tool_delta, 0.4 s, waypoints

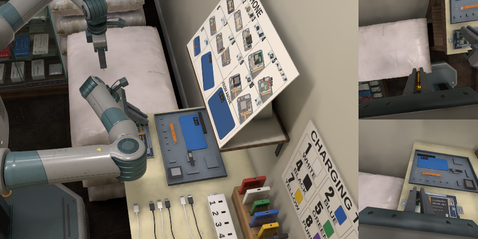R -78 1174 917, 63 76 13, 20 0 -98, 12. L -246 1079 1111, 0 100 0, 22 0 -98, 10. Base. Camera 1219, 4 79 62, 100 -5 0

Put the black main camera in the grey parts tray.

R573610555500500500498 L500500500500500500490 B500500500
